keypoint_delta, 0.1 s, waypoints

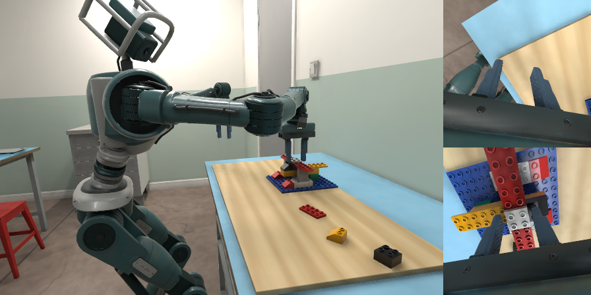R 245 223 827, 0 100 0, -99 0 -14, 42. L 4 183 1137, 0 100 0, 85 0 -53, 42. Base. Camera 325, -1 21 98, 100 5 0

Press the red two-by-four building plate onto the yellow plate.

R499482480534501495468501508 L500500500504500497497499502 B500501500
